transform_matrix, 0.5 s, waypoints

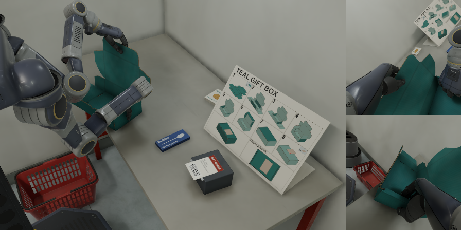R 448 59 834, 0 4 -100, -8 100 4, 17, tips 13 23 124, 22 53 125, 4 57 121, -13 58 122, -28 57 109. L 516 176 1062, 10 -3 -99, -93 36 -11, 0, tips 17 -62 119, 19 -77 126, 1 -64 126, -13 -65 120, -27 -87 110. Base. Camera -60 -914 1774, 47 59 -66, 78 -62 0
right matrix: -0.997 -0.080 -0.003 0.448 -0.080 0.996 0.036 0.059 0.000 0.037 -0.999 0.834; gripper: 0.017; thumb: 0.013 0.023 0.124; index: 0.022 0.053 0.125; middle: 0.004 0.057 0.121; ring: -0.013 0.058 0.122; little: -0.028 0.057 0.109
left matrix: -0.365 -0.925 0.102 0.516 -0.931 0.364 -0.031 0.176 -0.008 -0.106 -0.994 1.062; gripper: 0.000; thumb: 0.017 -0.062 0.119; index: 0.019 -0.077 0.126; middle: 0.001 -0.064 0.126; ring: -0.013 -0.065 0.120; little: -0.027 -0.087 0.110
base: 0.000 0.000 0.000

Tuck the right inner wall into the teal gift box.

right matrix: -0.997 -0.079 0.000 0.449 -0.079 0.996 0.035 0.059 -0.002 0.035 -0.999 0.832; gripper: 0.003; thumb: 0.019 0.066 0.106; index: 0.019 0.022 0.106; middle: 0.004 0.056 0.121; ring: -0.012 0.052 0.119; little: -0.027 0.056 0.109
left matrix: -0.364 -0.921 0.142 0.505 -0.931 0.365 -0.020 0.173 -0.033 -0.139 -0.990 1.057; thumb: 0.010 -0.084 0.103; index: 0.021 -0.067 0.125; middle: 0.006 -0.039 0.112; little: -0.027 -0.088 0.110
